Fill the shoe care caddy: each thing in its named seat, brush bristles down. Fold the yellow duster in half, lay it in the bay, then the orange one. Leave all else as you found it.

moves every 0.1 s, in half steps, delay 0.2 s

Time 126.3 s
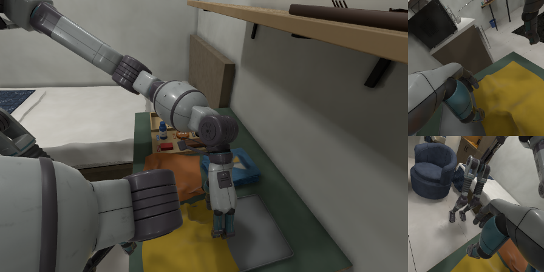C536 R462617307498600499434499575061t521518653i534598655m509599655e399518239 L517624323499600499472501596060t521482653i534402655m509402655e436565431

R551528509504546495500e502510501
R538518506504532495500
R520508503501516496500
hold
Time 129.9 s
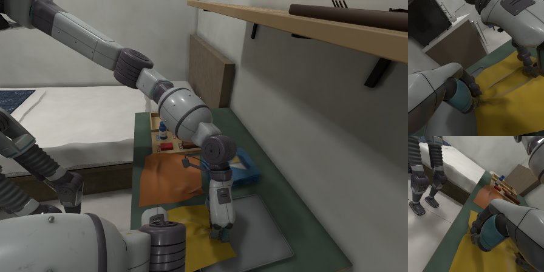C536 R477642314500600501476499597000t522547651i533564653m509564652e404529245 L519641323500600499476501597000t522451652i533433654m509433653e439557426

Rt500504499i499496499m500498499 Lt500499500
Rt500501500i500497500m500499500 Lt500500501i500501500m500500501
Rt500500501i500498500m500500501 Lt500501500
Rt500498501i500499500 Lt500501500
Li500501500
hold
Rt500501500i500499500 Lt500499500
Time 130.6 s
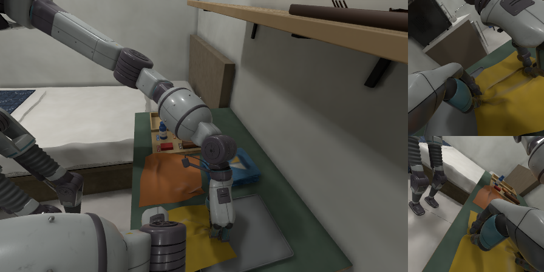C536 R477642314500600502477498597000t522545652i533563654m509564654e404529245 L519641323500600499476501597000t522453652i533434654m509433654e439557426

R500504497t500506498i499496499m500497499 Lt500493499i500503499m500503499
Rt501512497i498494498m500494498 L500502500t501487497i499506498m500505498
Rt501514495i498492497m500493497 Lt501484495i499508497m500507497
R500500497t501515495 L502500501m499508497
R500486500m499493497 L499486504t501485495i498509497
R499470504i498492497 L500470507
R500458510t501515495 L497456510
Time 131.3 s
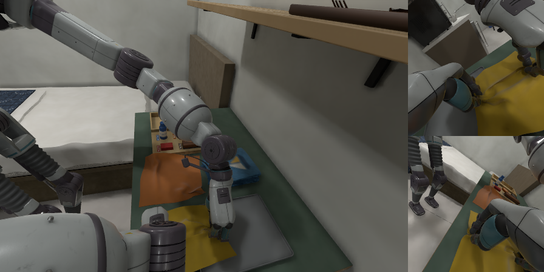C536 R477641314500600501476499597000t522546652i533563654m509563653e403529245 L519640323500600499476501597000t522451653i534434654m509435654e440557428

R496456512 L496454509t501484494
R497458510i498492497 L496460509i498509496m500507496
R498464509 L497466508
R499480504 L499480504
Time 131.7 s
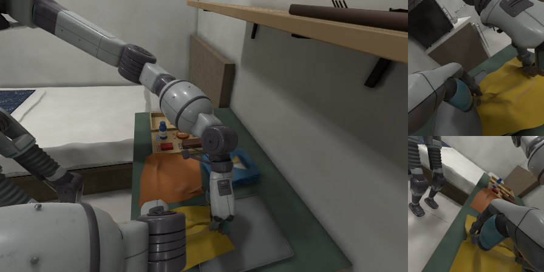C536 R476633316500600501476499597000t522545652i533563654m509562654e402524243 L518632325500600499476501597000t522451653i534434655m508436654e442553434

Li497509497
Ri498492497
hold
hold
